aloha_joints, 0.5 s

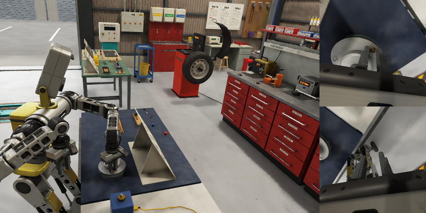R joints 110 88 -78 132 -66 113 -111, 263 -333 231, 0 0 -100, -35 -94 0, 29. L joints 84 -9 -87 70 83 -92 37, 415 -122 73, 0 0 -100, -66 -75 0, 18. Torso joints 400. Base. Camera 657 -1073 886, -2 91 -41, 100 5 6
[1.463, -0.157, -1.511, 1.225, 1.441, -1.608, 0.651, 0.17, 1.927, 1.527, -1.355, 2.300, -1.155, 1.976, -1.929, 0.27, 0.400, 0.000, 0.000, 0.000]

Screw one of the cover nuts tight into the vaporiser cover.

[1.461, -0.151, -1.509, 1.230, 1.443, -1.604, 0.590, 0.09, 1.927, 1.527, -1.355, 2.299, -1.155, 1.976, -1.928, 0.27, 0.400, 0.000, 0.000, 0.000]
